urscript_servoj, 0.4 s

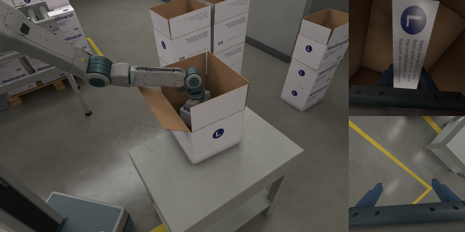R joints 48 0 68 0 -116 0, 725 -239 356, 0 0 -100, 0 100 0, 110. L joints 32 23 45 29 -72 -48, 669 489 99, 19 -11 -98, 49 87 0, 52. Torso joints 870. Camera 797 -204 821, -25 67 -70, 96 25 -11
servoj([0.8326, 0.0001, 1.1873, -0.0014, -2.0176, -0.0011]) # right
rq_move(0) # right
servoj([0.5660, 0.4088, 0.7912, 0.5120, -1.2488, -0.8366]) # left
rq_move(134) # left
set_torso([0.870])

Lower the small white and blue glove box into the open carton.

servoj([0.5731, 0.4037, 0.7629, 0.5090, -1.2287, -0.8464]) # left
rq_move(148) # left
